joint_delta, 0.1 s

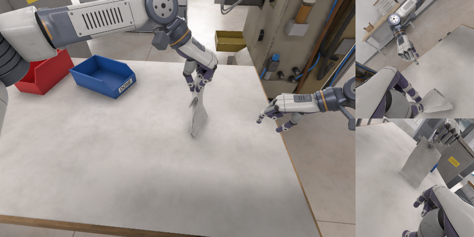R joints 56 67 -56 98 120 -62 -58, 518 -260 63, 6 24 -97, 26 93 25, 34, tips 15 13 124, 15 80 125, 6 43 75, -10 41 66, -22 39 60. L joints 104 25 -93 86 122 -61 -34, 535 -23 182, 0 0 -100, 1 100 0, 0, tips 14 -29 124, 18 -43 123, 6 -45 63, -10 -43 56, -22 -42 51. Torso joints 642. Base. Camera 129 6 489, 68 5 -73, 8 -100 0

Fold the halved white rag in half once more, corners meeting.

R500500500500500500500501t500500500i500499500m500500500r500500500l500500500 L487546483529500510471500t506460481i507531476m500500501r500500500l500500500 B500500500
